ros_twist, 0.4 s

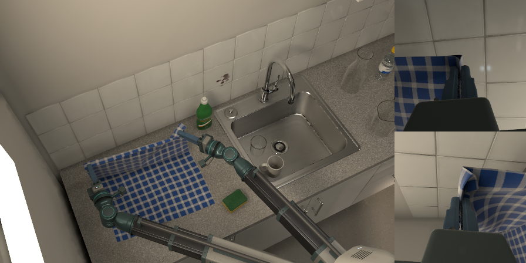R 483 682 1171, 21 97 -12, -3 -12 -99, 2. L 220 967 1171, 70 70 -12, 10 7 99, 2. Camera -387 295 2710, 50 18 -85, 33 -95 -1

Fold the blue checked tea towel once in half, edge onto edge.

right_twist: {linear: {x: 0.064, y: 0.073, z: -0.111}, angular: {x: -0.44, y: 0.13, z: -0.33}}
right_gripper: {position: 0.000}
left_twist: {linear: {x: 0.073, y: 0.064, z: -0.111}, angular: {x: -0.35, y: 0.32, z: 0.01}}
left_gripper: {position: 0.000}
